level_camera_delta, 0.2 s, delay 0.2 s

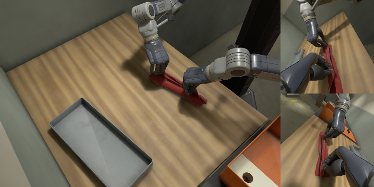R 53 702 624, 0 100 0, 44 0 -90, 0, tips 15 39 125, 22 51 126, 3 48 126, -13 47 122, -28 49 109. L 171 701 524, 0 100 1, 89 0 -46, 0, tips 17 -46 125, 26 -57 127, 7 -44 124, -12 -47 122, -28 -49 109. Base. Camera 1574, -4 81 58, 100 5 0

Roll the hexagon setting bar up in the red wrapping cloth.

R472480467500500500500t505535482i496478490m501490495r500500500l500500500 L476486471500500500500t502467482i493523490m498506496r500499500l500500500
